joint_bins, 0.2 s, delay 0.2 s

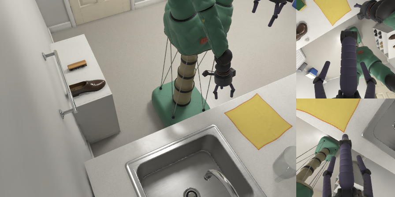R joints 5 25 37 88 -32 20 -43, 551 -170 1075, 20 14 -97, 89 -45 12, 73. L joints -33 29 -4 87 -17 79 38, 486 -16 1446, 0 0 -100, 0 -100 0, 102. Torso joints 472. Camera 1057 -819 2082, -52 23 -82, 42 91 -1

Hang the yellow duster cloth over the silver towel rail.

127 149 116 118 156 128 88 178 128 128 128 128 128 128 128 255 128
